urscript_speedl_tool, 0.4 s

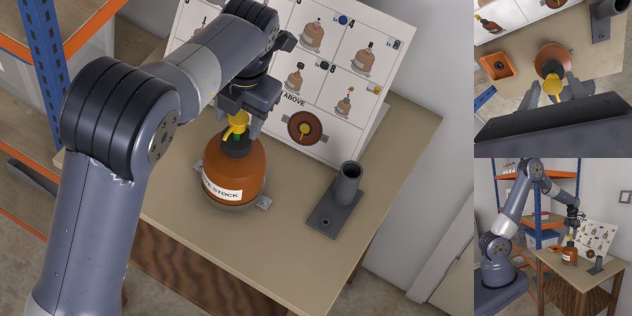R 58 971 686, 0 100 1, 85 0 -53, 52. Camera 1910, 5 84 54, 100 -6 0

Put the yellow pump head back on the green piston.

speedl(in_tool([0.002, -0.001, -0.013, 0.00, 0.00, 0.00]), a=5)
rq_move(93)
